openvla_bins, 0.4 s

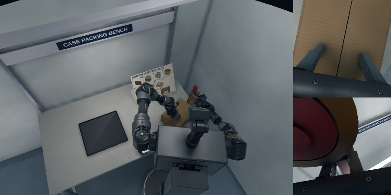R 403 -46 1736, -68 -73 2, -70 64 -33, 22. L 253 152 1740, 28 25 93, 72 59 -38, 76. Base. Camera 1649, 2 -55 -83

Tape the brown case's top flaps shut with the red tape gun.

128 127 130 128 128 128 0 128 128 128 128 128 128 180 128 128 128
